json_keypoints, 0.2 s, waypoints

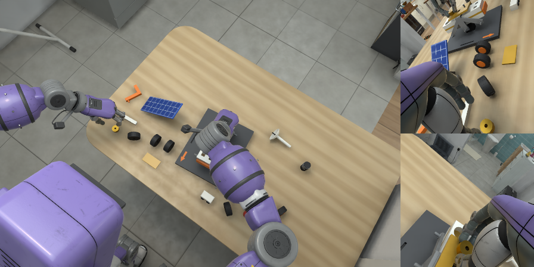R 603 -3 114, -1 -1 -100, 99 12 -1, 17, tips 17 31 124, 24 63 124, 7 64 124, -10 41 59. L 422 329 77, 1 1 -100, -64 76 0, 38, tips 15 -20 124, 24 -73 126, 6 -73 125, -10 -41 66. Base. Camera 271 -150 1058, 28 19 -94, 58 -82 0
{"right": {"points": [603.9, -2.0, 234.3, 584.2, -5.1, 114.5, 621.0, -0.7, 114.1], "thumb": [16.6, 31.2, 123.6], "index": [23.8, 62.7, 124.4], "middle": [6.5, 63.7, 124.3], "ring": [-10.0, 40.7, 59.5]}, "left": {"points": [420.7, 327.4, 197.4, 403.2, 351.0, 77.5, 440.4, 306.9, 77.3], "thumb": [14.7, -20.4, 124.4], "index": [24.0, -73.2, 125.6], "middle": [5.8, -73.0, 125.3], "ring": [-10.0, -40.5, 65.9]}, "base": [0.0, 0.0, 0.000]}

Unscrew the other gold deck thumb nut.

{"right": {"points": [604.7, -3.7, 234.4, 594.4, -9.9, 114.5, 612.9, 1.8, 114.3], "thumb": [14.6, 42.8, 120.6], "index": [23.3, 59.1, 123.4], "middle": [5.5, 58.5, 122.3], "ring": [-10.0, 41.7, 56.5]}, "left": {"points": [421.2, 327.1, 197.3, 403.6, 350.7, 77.4, 440.8, 306.6, 77.1], "thumb": [14.8, -21.0, 124.4], "index": [23.9, -72.6, 125.6], "middle": [5.7, -73.2, 125.4], "ring": [-10.0, -40.9, 65.7]}, "base": [0.0, 0.1, 0.000]}
